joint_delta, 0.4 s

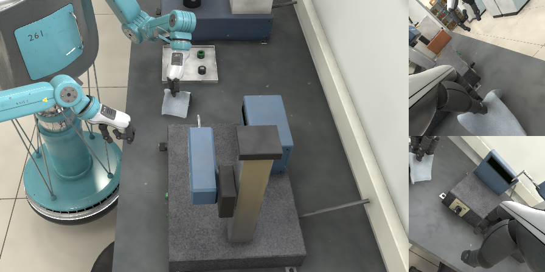R joints 87 37 -92 108 57 -54 40, 506 -68 128, 0 0 -100, 77 64 0, 23, tips 15 20 124, 15 73 125, 6 44 74. L joints 18 17 2 117 47 -96 -35, 444 212 79, 3 -3 -100, -61 79 -4, 0, tips 15 -40 126, 16 -55 127, 6 -45 63. Torso joints 304. Camera 1160 -496 1035, -41 50 -76, 75 66 3

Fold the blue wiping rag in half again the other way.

R499500500500499500500501t500500500i500500500m500500500 L484467528554519512514500t501486496i502512496m500500500
